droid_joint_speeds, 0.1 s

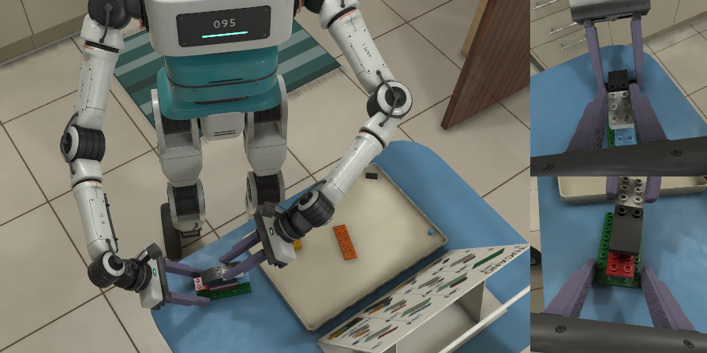R joints 44 21 -34 48 -94 82 -92, 549 -125 17, -5 73 -68, 100 6 0, 62. L joints 67 23 -86 71 -68 43 -58, 544 -57 92, 7 -75 -65, -100 -9 0, 30. Torso joints 398. Base. Camera 1241 -133 1462, -56 12 -82, 18 98 3

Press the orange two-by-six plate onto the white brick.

[0.00, 0.00, 0.00, -0.01, 0.00, 0.00, 0.00, 0.59, -0.03, 0.00, 0.02, -0.04, 0.03, 0.02, -0.07, 0.84, 0.000, 0.000, 0.000, 0.00]
